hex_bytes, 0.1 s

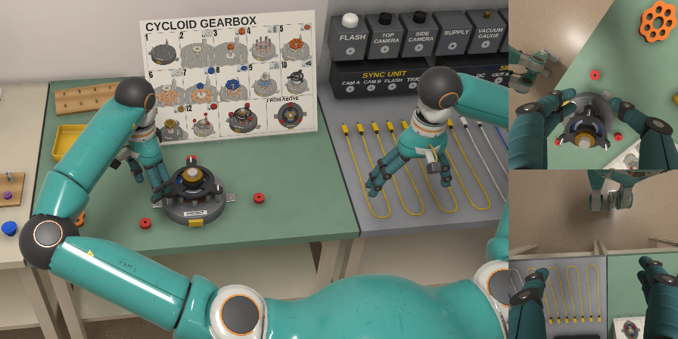R 332 875 815, 0 100 0, -99 0 -13, 126, tips 0 -75 146, 12 74 147, -12 74 147. L -183 963 872, 2 100 -2, -68 3 73, 49, tips 0 33 145, 12 -33 147, -12 -32 146. Base. Camera 1081, 3 72 69, 100 -4 0

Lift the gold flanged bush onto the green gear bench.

8008008008008008000008008008008008008008008008006CC8187F07EE8029F79CE800800800800800800800800800800800800
